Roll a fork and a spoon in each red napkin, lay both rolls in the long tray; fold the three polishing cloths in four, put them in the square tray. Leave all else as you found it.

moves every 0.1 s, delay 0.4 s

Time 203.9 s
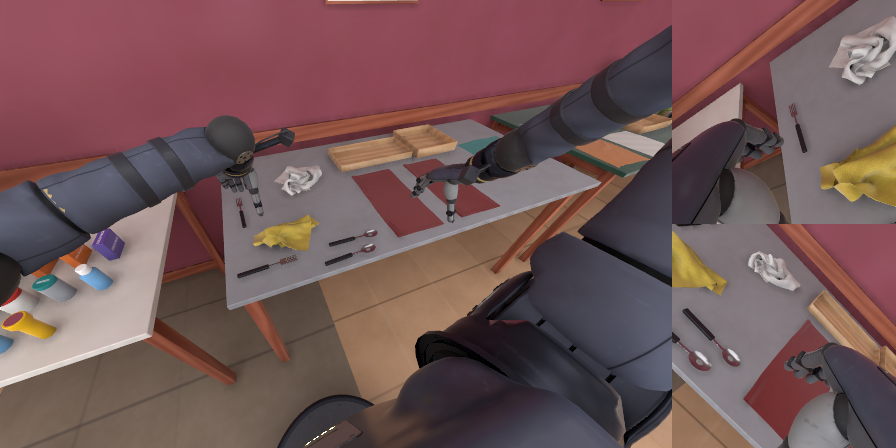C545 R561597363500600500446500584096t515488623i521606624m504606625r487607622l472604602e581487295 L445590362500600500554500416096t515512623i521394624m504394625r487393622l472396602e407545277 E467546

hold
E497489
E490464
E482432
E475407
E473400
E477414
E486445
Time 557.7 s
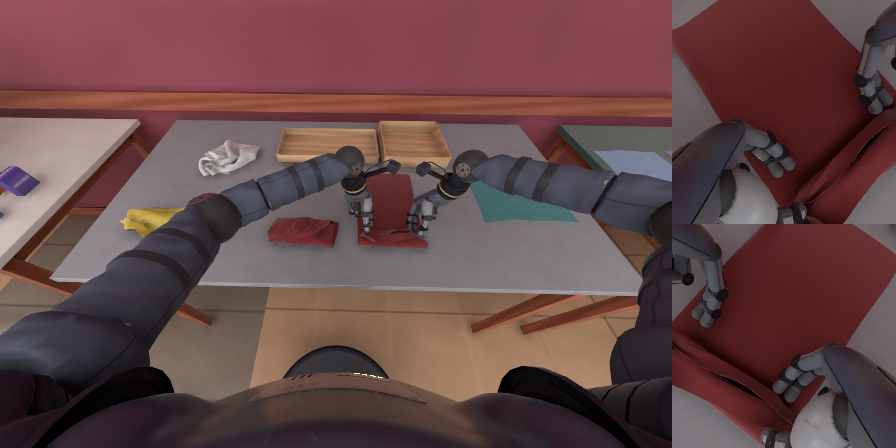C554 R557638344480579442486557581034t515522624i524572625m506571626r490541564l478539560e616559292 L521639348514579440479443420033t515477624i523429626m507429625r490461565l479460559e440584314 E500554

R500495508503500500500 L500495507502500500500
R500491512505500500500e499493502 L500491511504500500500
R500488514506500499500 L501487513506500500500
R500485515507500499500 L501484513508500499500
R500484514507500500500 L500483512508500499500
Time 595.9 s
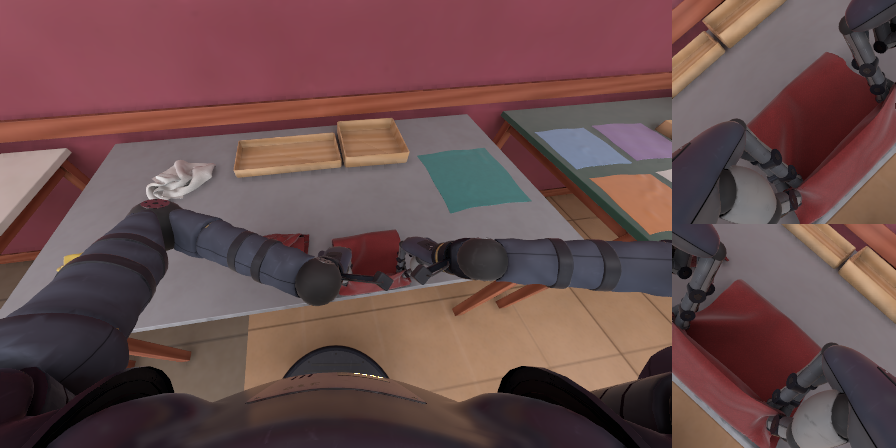C554 R540637311490599489463506593000t515535625i524548625m507549626r490543556l478542551e628560273 L503637306512599492488494401000t515465625i524452625m507451626r490457556l478458551e417585310 E500554

hold
Rt501514496m498494497 Lt501486496
R500498500t501508497i500502500m499500498r500499502l500499501 L500499500t500492498i499499500m499500499r500501502l500501501
Rt500496499i501514502m500513500r500498506l501498505 L500498500t500504499i501487502m499487500r500502507l501501503
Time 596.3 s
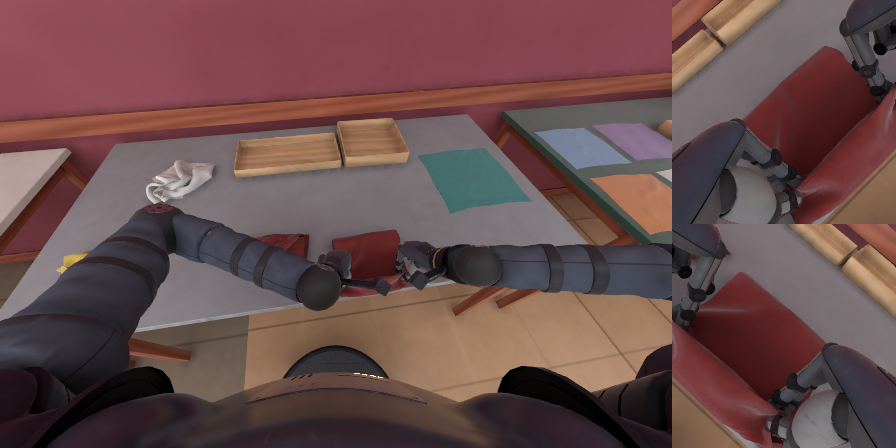C554 R540640311489599490463505593000t515535625i524548625m507549626r490543556l478542551e627561273 L503640306513599493488495401000t515465625i524452625m507451626r490457556l478458551e417586310 E500554

R500499501t500488499i502521500m500522500l501497506 L500498500t500512499i501479501m500479500r500502506l501502507
R500499501t500485500i501522500m500520500l501499506 Lt500515500i501478500m500481500l500501504
Rt500490500i499513498m499511499r500500502l500500504 Lt500510500i499486498r500500502
Rr500500502 Li499494499r500500502l500500502
Rr500500502 Lt500501500r500500502
Rr500500502l500500501 Lr500500502
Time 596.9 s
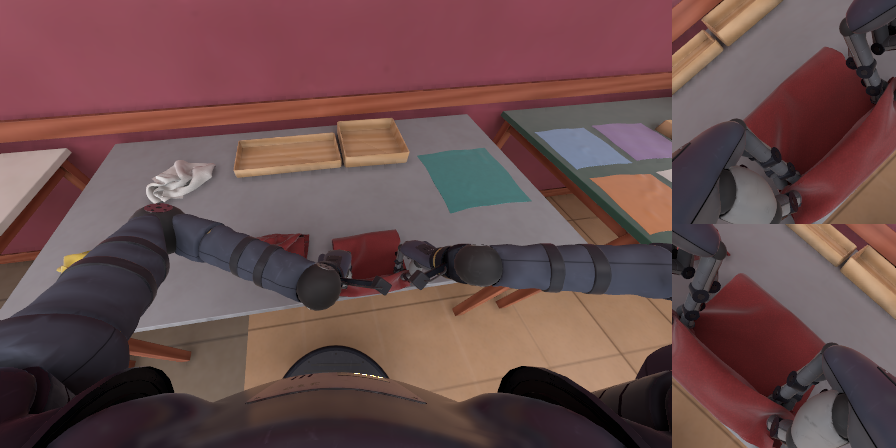C554 R540639312489599490463505593013t515532624i524559628m507561626r490541561l479539555e627561273 L503639306513599493488495401012t515468624i524442628m507439626r490459561l479460555e417586310 E500554

Rr500500502 Lr500500502l501500501
Ll501500501
R500499500 L500498500m500501500
R500491501 L499491501
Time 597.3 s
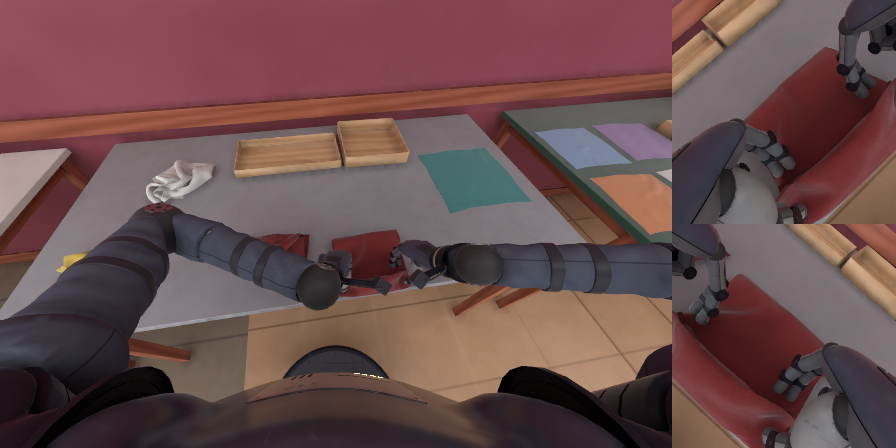C554 R540639312489599490463505593035t515522624i523572626m506572625r490541564l479539559e627561273 L503639306513599493488495401035t515478624i524429626m507428626r490460564l478461558e417586310 E500554

R499482502 L498483503
R499479503 L498479503e499487505
R499480503 L498480503e500487505
R500488502 L499488502e500493503
Le500498501
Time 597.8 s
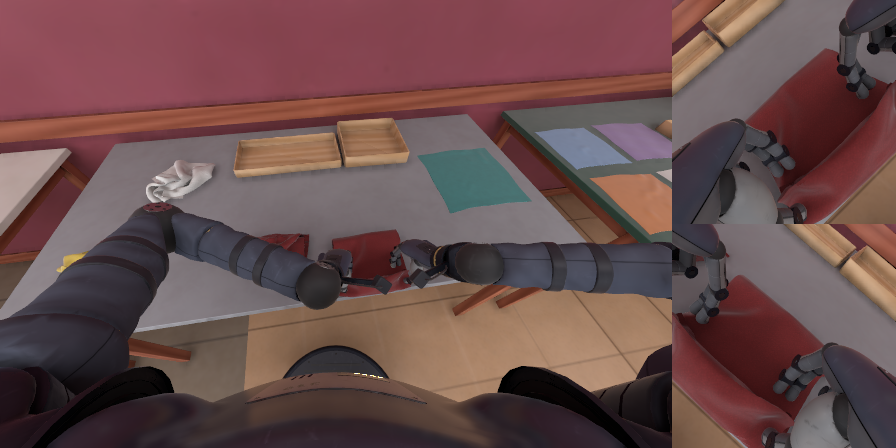C554 R540637312489599490463505593035t515522624i523572626m506572625r490541565l478539560e628560273 L503637307513599493488495401034t515478624i524429626m507429626r490460566l479461559e417585310 E500554

L500499500
hold
R499500500t500496500i500505499m500504500 L499499500
R495498505501501499500t500487500i500513499m500513500 L492498502501500500500
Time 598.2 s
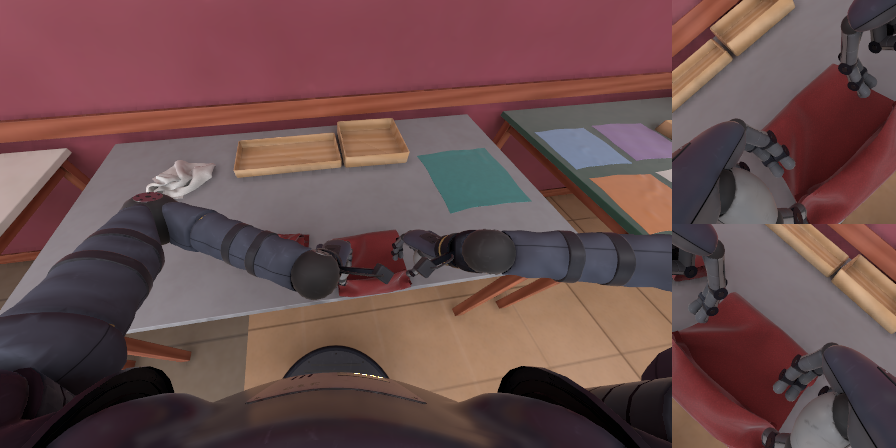C554 R540630313489599491463505593035t515522624i523572626m506572625r490541565l478539560e628557272 L502630308513599493488495401034t515478624i524429626m507429626r490460566l479461559e416581312 E500554

R491496511502503499500i500512500 L484495505
R486495516502504498500t500492500 L476492507501500499500
R483494519503505497500 L471490509502500499500e466486489
R482493519504505497500 L469490509502500500500e465483487
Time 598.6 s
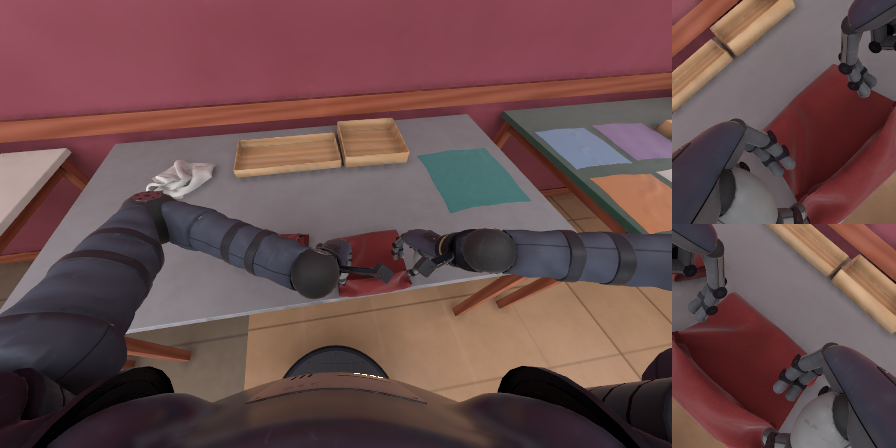C554 R540630313489599490463505593037t515521624i523573625m506573625r490541565l478539560e628557272 L502629308513599493488495401034t515478624i524429626m507429626r490460566l479461559e416581312 E500554

R483494519504505497500 L470490509502500500500e465484484
R483497519502506497500 L470490509e464484481
R481500519502506498500 L470491510501500499500
R479503517501505498500 L470492512501501499500
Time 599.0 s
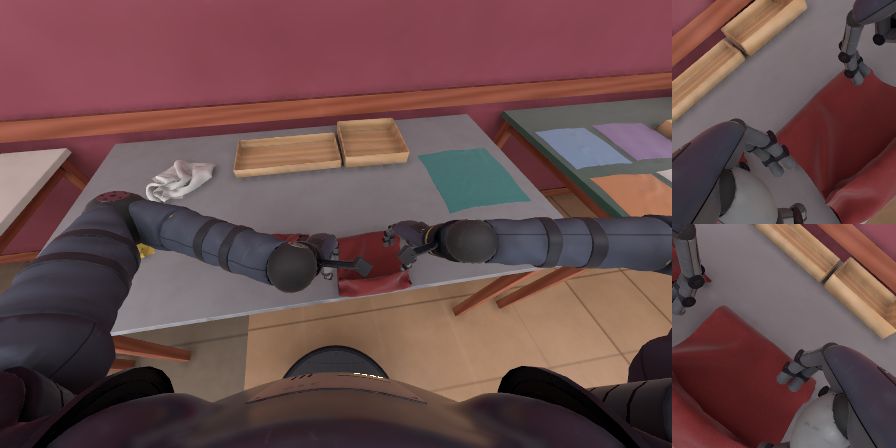C554 R535628320492600494469503595060t515509624i523584625m506585625r490541565l478539560e623557282 L493626311514599496488497401034t515478624i524429626m507429626r490460566l479461559e405577308 E500554

R478505516501505498500e472503526 L470492512500502499500
R479506516501505498500 L470493513500503498500
R480506515501505498500 L471493513500503498500
R484504511501504498500 L478495510500502498500
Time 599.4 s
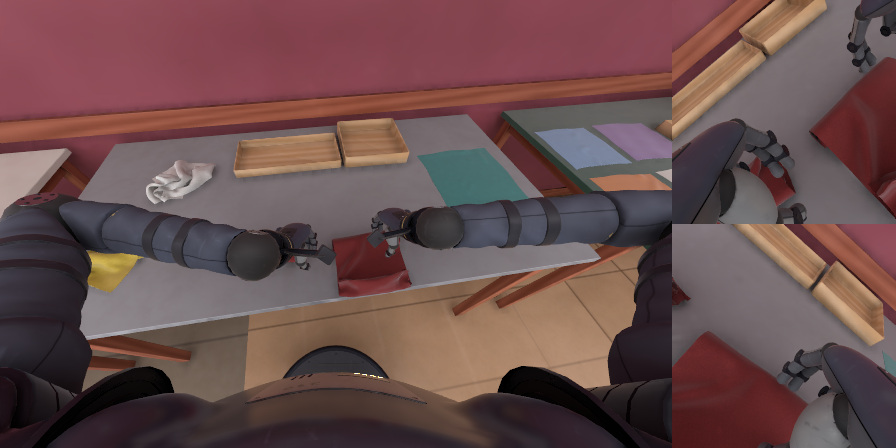C554 R527626329496600499477500597061t515509624i523584625m506585625r490541565l478539560e613559295 L479622315514599498488500401034t515478624i524429626m507429626r490460566l479461559e388570300 E500554

R490503507 L486496507
R496502504500501500500 L494498503
L499499501
hold
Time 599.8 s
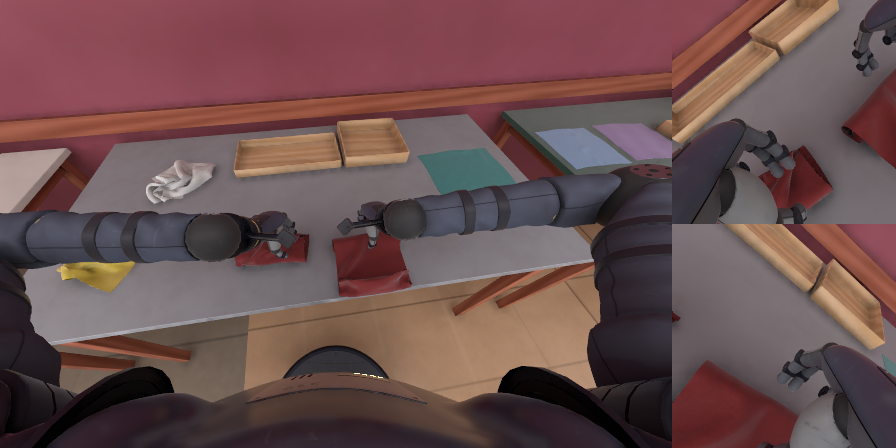C554 R518629336499600500485500599061t515509624i523584625m506585625r490541565l478539560e601561305 L466618321516599498484500401034t515478624i524429626m507429626r490460566l479461559e374563286 E500554

L500500500
hold
hold
hold
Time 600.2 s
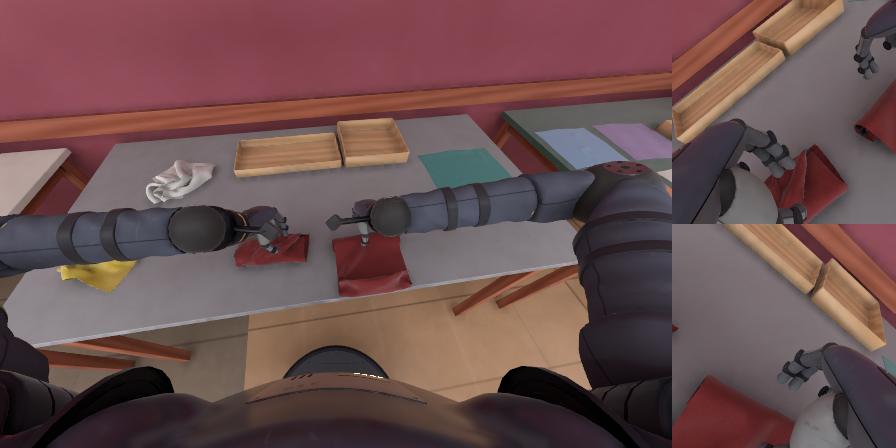C554 R515630338500600500487500599061t515509624i523584625m506585625r490541565l478539560e597562307 L462618323517598498484500401034t515478624i524429626m507429626r490460566l479461559e371562281 E500554

L501501499
hold
hold
L500500500
hold
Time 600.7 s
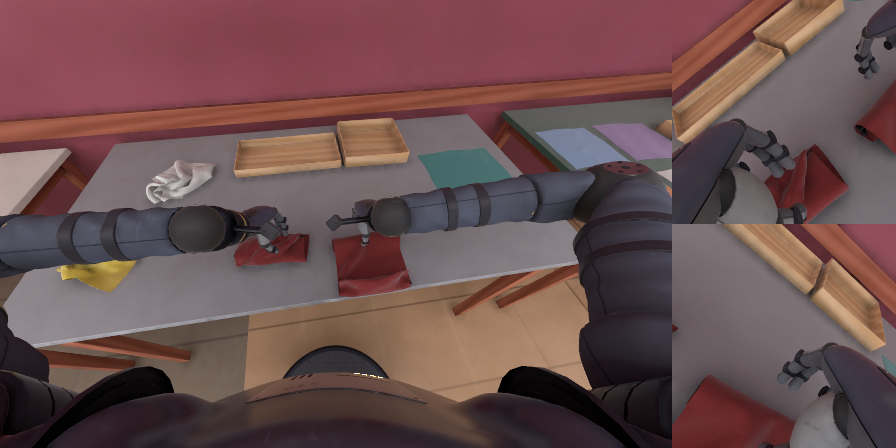C554 R515630338500600500487500599061t515509624i523584625m506585625r490541565l478539560e597562307 L462618323517598498484501401034t515478624i524429626m507429626r490460566l479461559e371562281 E500554

R500502500
R500506500
R500510500
R501513501
R501515501
R500515500e496505501 L500500500
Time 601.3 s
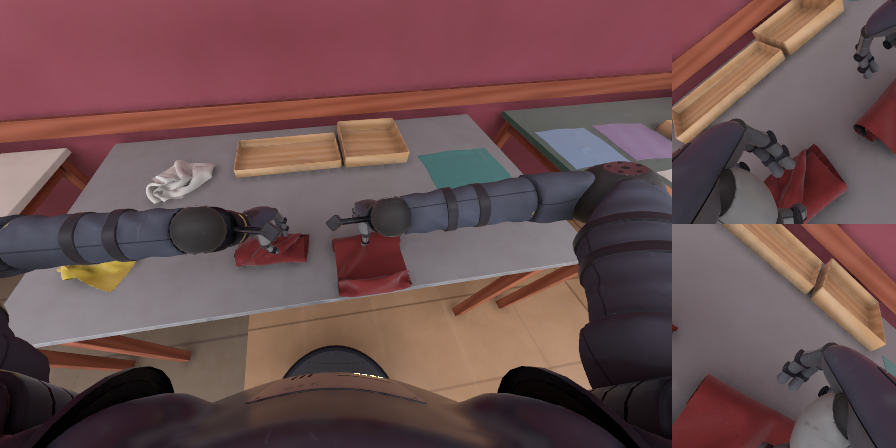C554 R515630338500600500487500599061t515509624i523584625m506585625r490541565l478539560e597562307 L462618323517598498484501401034t515478624i524429626m507429626r490460566l479461559e371562282 E500554

R500515500e496505501
R500514500
R500513499
R500509500
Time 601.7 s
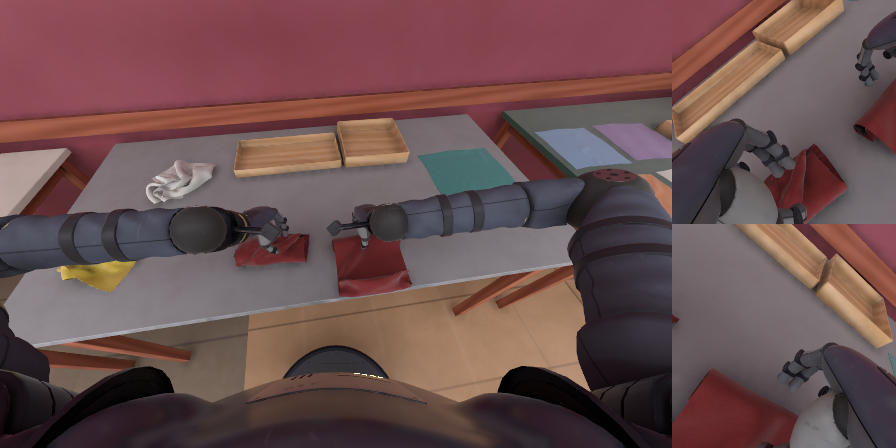C554 R515635338500600500487500599061t515509624i523584625m506585625r490541565l478539560e597565307 L462618323517598498484500401034t515478624i524429626m507429626r490460566l479461559e371562282 E500554

R500505500
R500502500
R500500500
hold
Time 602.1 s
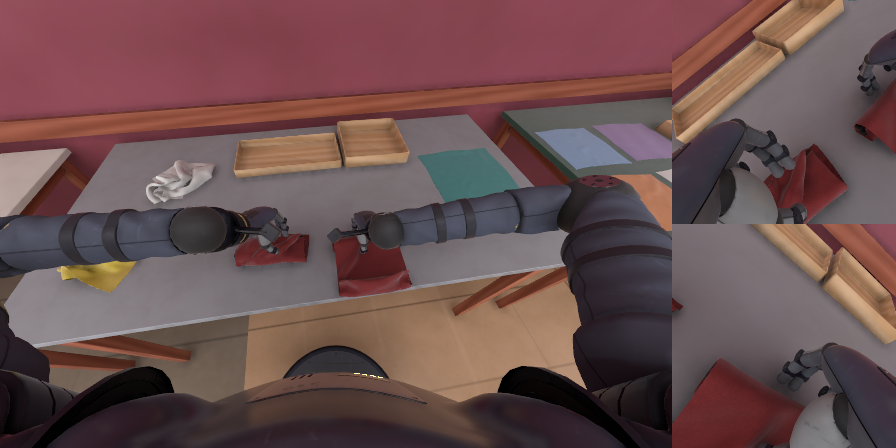C554 R515642338500600500487500599061t515509624i523584625m506585625r490541565l478539560e596568307 L462618323517598498484500401034t515478624i524429626m507429626r490460566l479461559e371562281 E500554

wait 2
Rt500506500i500496500m500496500
Rm500495500
Rt500506500i500495500
Rt500504500i500495500m500495500
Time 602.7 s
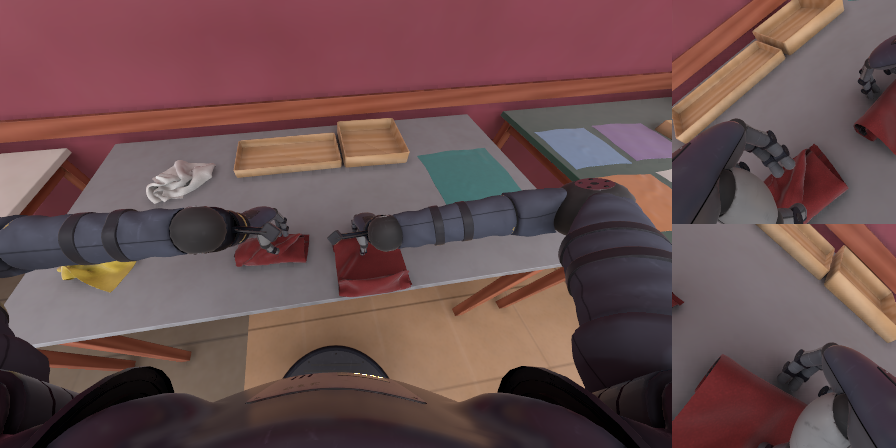C554 R515643338500600500487500599061t515509624i523584625m506585625r490541565l478539560e595569307 L462618323517598498484500401034t515478624i524429626m507429626r490460566l479461559e371562281 E500554

Rt500504500i500495500m500495500
Ri500495500
Rt500504500i500495500m500496500
Ri500495500m500496500
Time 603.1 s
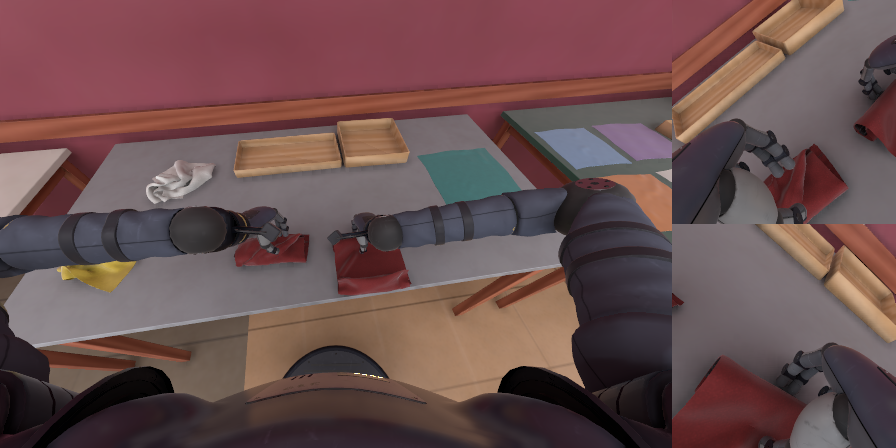C554 R515643338500600500487500599050t515515624i523580626m506580625r490541565l478539560e596569307 L462618323517598498484501401034t515478624i524429626m507429626r490460566l479461559e371562281 E500554

Rt500504500i500495500m500496500
Rt500504500i500495500m500496500
Rt500504500i500494500m500496500
Rt500504500i500494500m501496500
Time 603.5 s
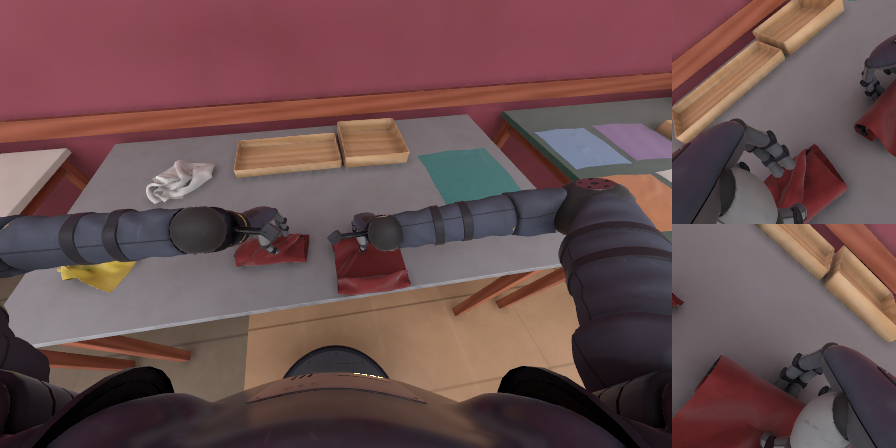C554 R515643338500600500487500599040t515519624i523573626m506574625r490541565l478539560e596569307 L462618323517598498484500401034t515478624i524429626m507429626r490460566l479461559e371562281 E500554

R500500499t500504500i500494500m501496500
Rt500504500i500494500m500496500
Rt500505500i500494499m500496500
Rt500505500i500493499m500496500
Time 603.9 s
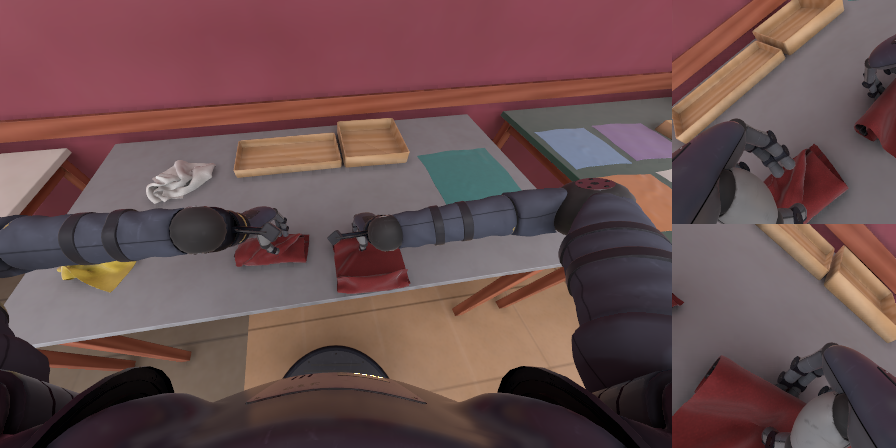C554 R515643338500600500487500599030t515523624i523566626m506569625r490541565l478539560e596569307 L462618323517598498484500401034t515478624i524429626m507429626r490460566l479461559e371562281 E500554

Rt500505500i500494500m500496500
Rt500506500i500494500m500495500
Rt500507499i500493499m500495500
Rt501503499i499491499m500495500
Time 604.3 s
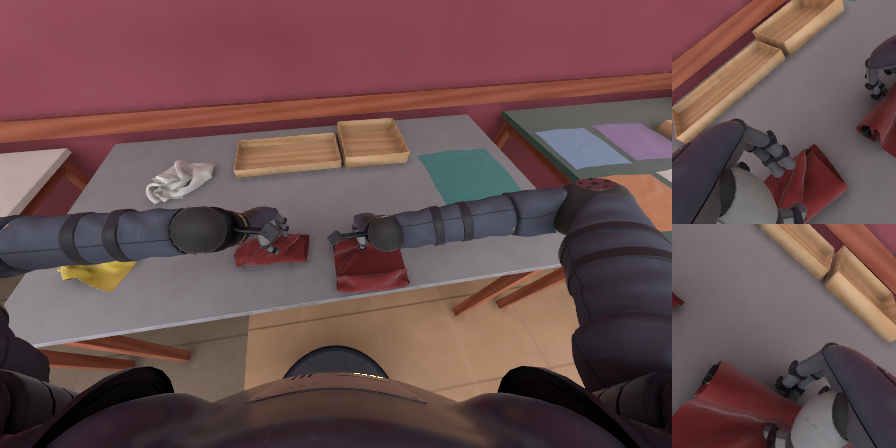C554 R515643338500600500487500599021t515526625i524560626m506564625r490541565l478539560e596569307 L462618323517598498484501401034t515478624i524429626m507429626r490460566l479461559e371562282 E500554

Rt501503499m500494500
Ri499497498m500493499
Rm499493499
Rm499493499
